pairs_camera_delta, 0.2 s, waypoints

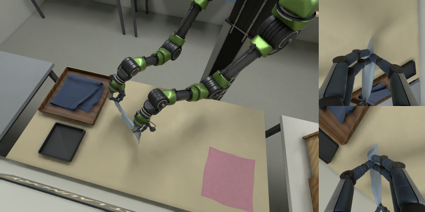R -249 -38 960, -22 58 78, 79 -36 49, 0, tips 0 -3 144, 12 8 147, -12 6 146. L -108 128 881, -23 58 78, -73 43 -53, 0, tips 0 4 145, 12 -13 144, -12 -6 147. Base. Camera 1016, 3 -47 -88

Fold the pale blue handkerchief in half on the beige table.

R: position x=+1 y=-1 z=-1 rotation rx=+0.2 ry=-0.1 rz=+0.2 thumb thumb_x=+0 thumb_y=+24 thumb_z=-16 index index_x=+0 index_y=-23 index_z=-12 middle middle_x=+0 middle_y=-21 middle_z=-12 | L: position x=+3 y=+2 z=-1 rotation rx=-0.1 ry=+0.0 rz=-0.1 thumb thumb_x=+0 thumb_y=-27 thumb_z=-18 index index_x=+0 index_y=+12 index_z=-5 middle middle_x=+0 middle_y=+24 middle_z=-13 | base forward=+0 left=+0 turn_left=+0.1
